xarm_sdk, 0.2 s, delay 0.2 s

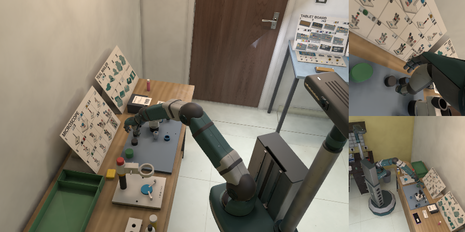R 347 -640 117, -14 -9 -99, 59 -81 -1, 53, tips 15 13 125, 24 81 126, 7 80 125. Base. Camera 571 571 1321, -27 -70 -66, -94 33 4
arm.set_servo_cartesian([346.9, -639.9, 117.5, -179.4, 9.3, 36.1])
arm.set_gripper_position(465)
arm.move_thumb(15.1, 13.2, 124.6)
arm.move_index(24.3, 81.0, 125.7)
arm.move_middle(6.6, 80.4, 125.3)
base.move(0.0, 0.0, 0.0)

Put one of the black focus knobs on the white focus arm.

arm.set_servo_cartesian([344.4, -644.8, 74.9, -180.0, 9.8, 36.4])
arm.move_thumb(14.9, 12.6, 124.5)
arm.move_index(24.3, 80.9, 125.7)
arm.move_middle(6.6, 80.3, 125.3)
